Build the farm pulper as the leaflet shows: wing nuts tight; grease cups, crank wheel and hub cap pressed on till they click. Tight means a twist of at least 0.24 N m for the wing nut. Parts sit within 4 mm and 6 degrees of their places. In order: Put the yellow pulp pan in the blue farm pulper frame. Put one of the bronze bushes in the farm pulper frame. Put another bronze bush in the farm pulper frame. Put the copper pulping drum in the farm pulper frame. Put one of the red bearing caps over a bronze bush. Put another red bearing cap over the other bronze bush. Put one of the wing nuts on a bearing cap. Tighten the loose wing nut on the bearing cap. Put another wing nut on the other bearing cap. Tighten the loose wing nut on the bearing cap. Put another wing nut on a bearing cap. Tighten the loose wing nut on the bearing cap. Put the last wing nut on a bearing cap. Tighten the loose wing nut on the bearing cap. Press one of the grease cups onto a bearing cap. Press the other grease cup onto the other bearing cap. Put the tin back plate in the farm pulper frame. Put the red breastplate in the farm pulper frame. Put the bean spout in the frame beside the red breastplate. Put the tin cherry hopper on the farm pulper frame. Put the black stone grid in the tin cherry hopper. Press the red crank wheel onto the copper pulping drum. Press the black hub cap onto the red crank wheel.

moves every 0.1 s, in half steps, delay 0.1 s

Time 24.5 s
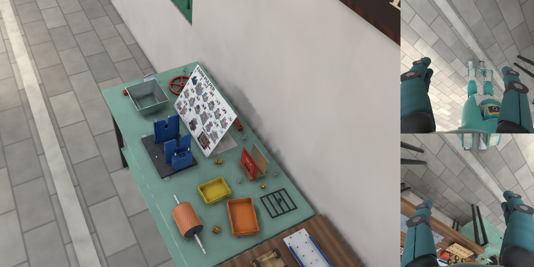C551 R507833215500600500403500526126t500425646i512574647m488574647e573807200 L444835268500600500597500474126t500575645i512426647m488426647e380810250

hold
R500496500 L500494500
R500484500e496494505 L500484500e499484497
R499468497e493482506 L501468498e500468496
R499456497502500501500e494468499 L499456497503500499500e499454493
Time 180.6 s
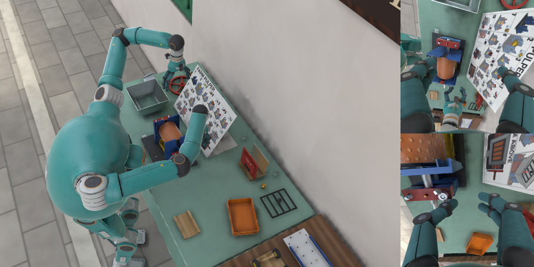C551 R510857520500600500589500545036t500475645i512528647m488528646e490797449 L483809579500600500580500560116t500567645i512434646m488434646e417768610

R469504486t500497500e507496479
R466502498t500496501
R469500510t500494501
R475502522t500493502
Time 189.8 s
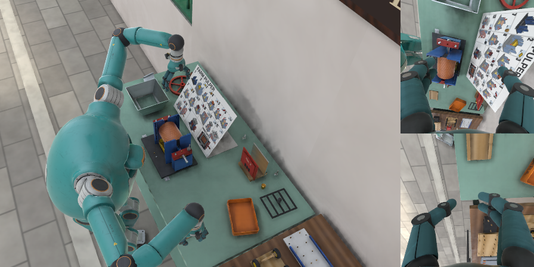C551 R505852396500600500589500545040t500471645i512528647m488528646e452786345 L483808579500600500580500560116t500567645i512434646m488434646e417768610

hold
hold
hold
hold
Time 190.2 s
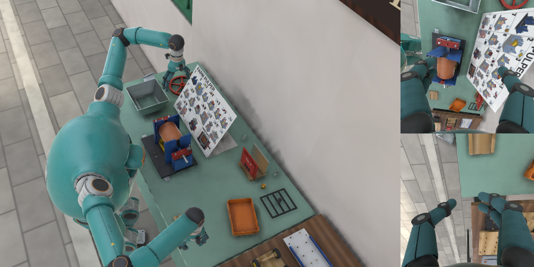C551 R505853393500600500589500545040t500471645i512528647m488528646e450785344 L483809579500600500580500560116t500567645i512434646m488434646e417768610

hold
B500502500
B499506500
B497510500
B495514500
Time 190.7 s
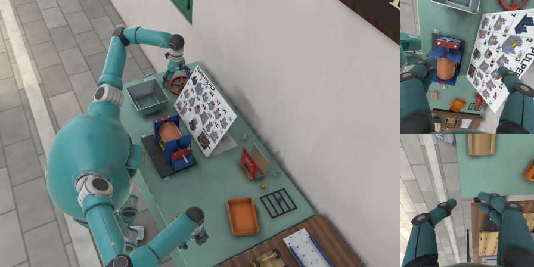C551 R505853394500600500589500545040t500471645i512528647m488528646e449786345 L483809580500600500580500560116t500567645i512434646m488434646e417768611

B494519500
B493522500
B492526500
B492529500
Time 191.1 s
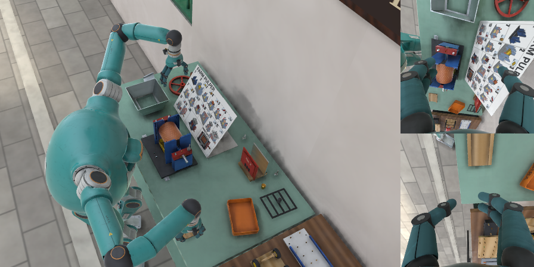C551 R501853403500600500589500545040t500471645i512528647m488528646e447785352 L480809589500600500580500560116t500567645i512434646m488434646e415768619

B491531500
B490534500
B489536500
B489537500
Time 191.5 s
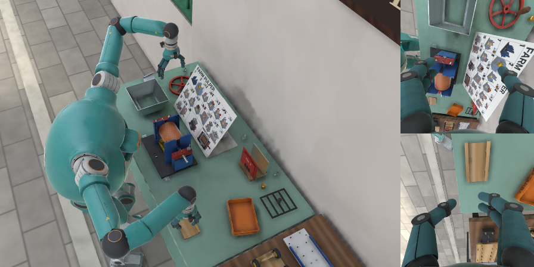C551 R497853417500600500589500545040t500471645i512528647m488528646e442786365 L475809603500600500580500560116t500567645i512434646m488434646e410768632

B488537500
B488538499
B489538499
B489538500
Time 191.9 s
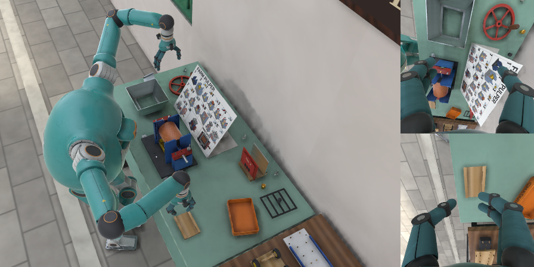C551 R491853433500600500589500545040t500471645i512528647m488528646e437786381 L470809619500600500580500560116t500567645i512434646m488434646e405768648

B489537500
B489535500
B490533500
B491530500
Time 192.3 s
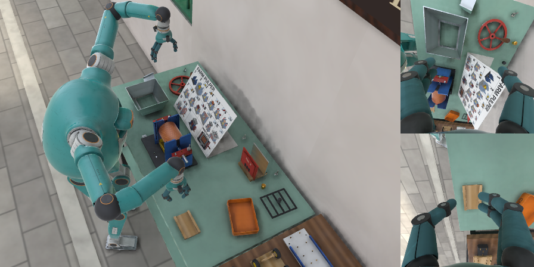C551 R486853448500600500589500545040t500471645i512528647m488528646e431786397 L465809634500600500580500560116t500567645i512434646m488434646e400768664

B492527500
B493524500
B494521500
B495517500
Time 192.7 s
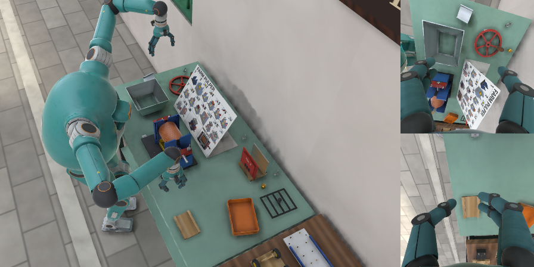C551 R482853460500600500589500545040t500471645i512528647m488528646e427786409 L461809646500600500580500560116t500567645i512434646m488434646e396768676

B496513500
B497508500
hold
hold
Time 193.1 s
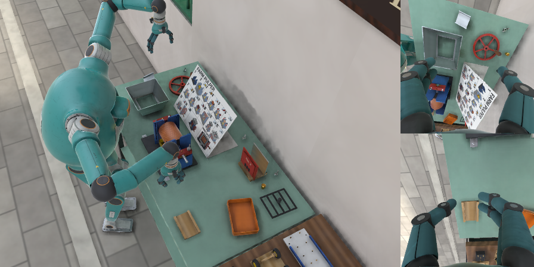C551 R480853465500600500589500545040t500471645i512528647m488528646e425786415 L459809651500600500580500560116t500567645i512434646m488434646e394768682

hold
hold
hold
L510528522500508500500t500497500i500502500m500502500
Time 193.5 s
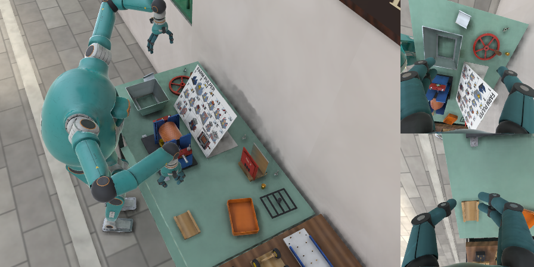C551 R481853464500600500589500545040t500471645i512528647m488528646e425786415 L459809650500600500580500560116t500567645i512434646m488434646e394768681

L522556543500518500500t500487500i500511500m500511500
L531574558500528500500t500486500i500512500m500513500
L538580563500534500500i500512500m500512500
L539582564501540498500i500512500m500513500
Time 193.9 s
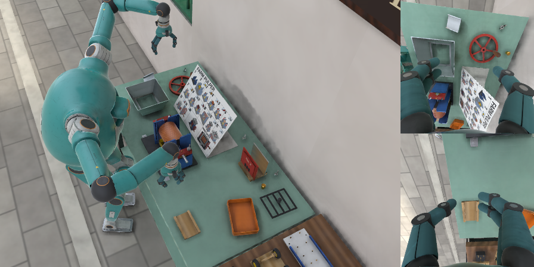C551 R481853464500600500589500545040t500471645i512528647m488528646e425786415 L464821659500600499588500547094t500555645i512444646m488444646e393770682

L543586565501544498500t500497500i500513500m500513500
L543588570501546498500t500496500i500512500m500513500
L544592572501548498500t500494500i500512500m500512500
L543592570501548498500t500492500i500512500m500512500
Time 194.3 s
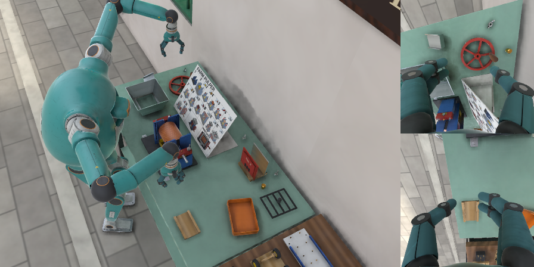C551 R480853464500600500589500545040t500471645i512528647m488528646e425786415 L474840674500600499599500516076t500551645i512458646m488458646e399770682

L540594566501546498500t500491500i500512500m500512500e563504487
L539592564501544498500t500490500i500512500m500512500
L541588565501542498500t500489500i500512500m500512500
L542590563501538498500t500488500i500505500m500505500
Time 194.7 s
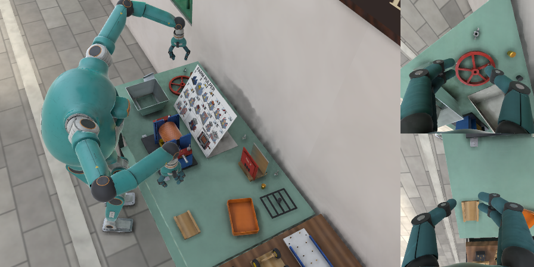C551 R480853464500600500589500545040t500471645i512528647m488528646e425785415 L483859688499600499598500482052t500540645i512471647m488472646e412772679

L543586556501532498500t500488500i500505500m500505500
L533580539501522498500t500489500i500504500
L521570521501512498500t500498500i500503500
L509542509t500489497i500511497m500511497
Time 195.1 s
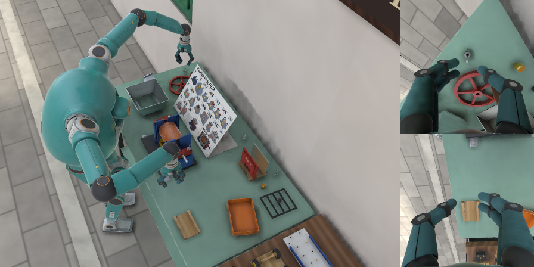C551 R481853464500600500589500545040t500471645i512528647m488528646e425786415 L490877699499600499593500462032t500527645i512478647m488478646e428783675

Lt500496500i500501500m500501500
hold
Lt500498500i500501500m500501500
L500504500t500500501i500498501m500497501
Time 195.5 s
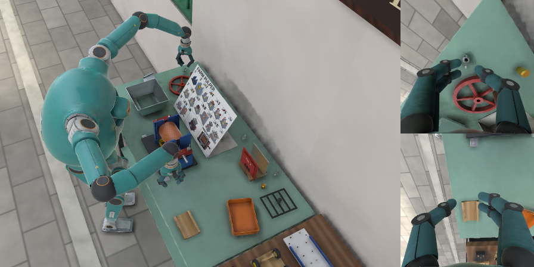C551 R480853464500600500589500545040t500471645i512528647m488528646e425785415 L491881699500600500592500461025t500522645i512481646m488481646e430787674

L497524501502502501500
L495544502m500497501
L495544502
L497530501501500498500i500499500
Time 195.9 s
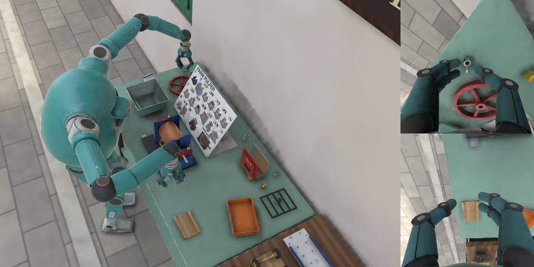C551 R480853464500600500589500545040t500471645i512528647m488528646e425786415 L490887700499600500592501461026t500522645i512480647m488479647e431790674

L500524500
L499524502
L499516502
hold
